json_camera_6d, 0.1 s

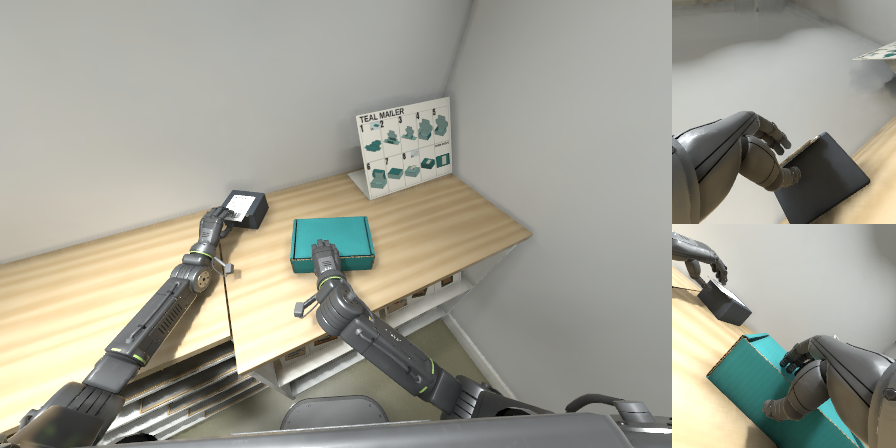R -46 98 606, -12 16 98, -19 -97 13, 48, tips 13 9 104, 17 70 105, 3 70 106, -11 70 102, -23 72 92. L -328 -16 697, 13 -37 92, -6 92 38, 26, tips 12 -20 104, 18 -59 105, 3 -59 105, -11 -60 102, -23 -61 92. Base. Head -3 48. Camera 1444, 0 -67 -74
{"right": {"position": [-0.046, 0.098, 0.606], "rotation": [-0.974, 0.170, -0.150, -0.190, -0.973, 0.131], "gripper": 0.048, "thumb": [0.013, 0.009, 0.104], "index": [0.017, 0.070, 0.105], "middle": [0.003, 0.070, 0.106], "ring": [-0.011, 0.070, 0.102], "little": [-0.023, 0.072, 0.092]}, "left": {"position": [-0.328, -0.016, 0.697], "rotation": [0.989, 0.110, -0.099, -0.065, 0.924, 0.377], "gripper": 0.026, "thumb": [0.012, -0.020, 0.104], "index": [0.018, -0.059, 0.105], "middle": [0.003, -0.059, 0.105], "ring": [-0.011, -0.060, 0.102], "little": [-0.023, -0.061, 0.092]}, "base": [0.000, 0.000, 0.000], "head": [-0.052, 0.837]}

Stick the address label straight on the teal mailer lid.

{"right": {"position": [-0.046, 0.100, 0.609], "rotation": [-0.974, 0.169, -0.152, -0.191, -0.971, 0.142], "gripper": 0.033, "thumb": [0.012, 0.010, 0.104], "index": [0.018, 0.069, 0.105], "middle": [0.003, 0.061, 0.105], "ring": [-0.011, 0.070, 0.102], "little": [-0.023, 0.072, 0.092]}, "left": {"position": [-0.327, -0.019, 0.700], "rotation": [0.989, 0.109, -0.099, -0.064, 0.925, 0.375], "gripper": 0.026, "thumb": [0.012, -0.020, 0.104], "index": [0.018, -0.059, 0.105], "middle": [0.003, -0.058, 0.105], "ring": [-0.011, -0.060, 0.102], "little": [-0.023, -0.061, 0.092]}, "base": [0.000, 0.000, -0.001], "head": [-0.055, 0.837]}
